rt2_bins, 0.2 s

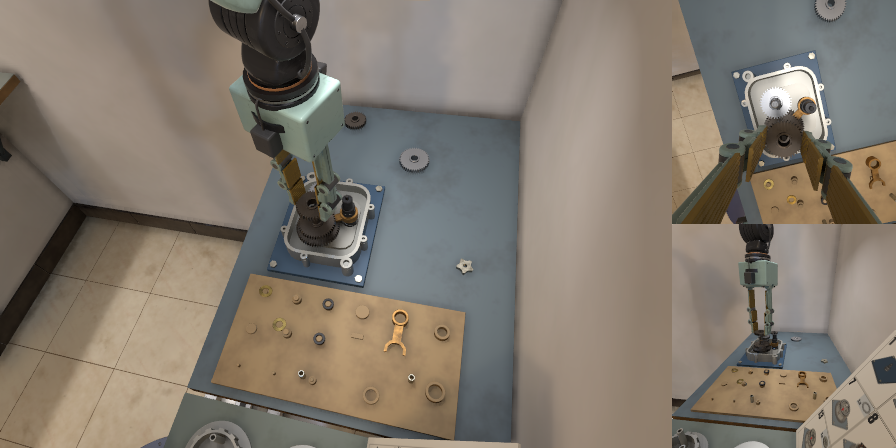R 608 -315 138, 0 0 -100, -37 -93 0, 53. Camera 213 -510 733, 50 20 -84, 23 -97 -10

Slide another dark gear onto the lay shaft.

0 128 128 120 128 128 128 193
